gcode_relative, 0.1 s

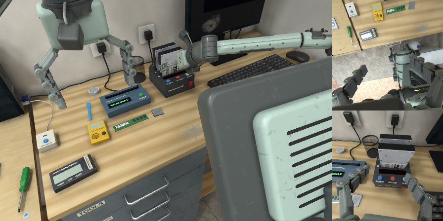R 731 -150 128, 77 2 -64, -8 -99 -14, 101. L 445 184 330, 0 0 -100, 0 -100 0, 116. Camera 97 219 579, 66 -33 -68, -48 -88 -4

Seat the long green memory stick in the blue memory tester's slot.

T1 G91 G1 X-3.8 Y11.4 Z0.8 A4.2 B3.1 C-2.7 S66.9
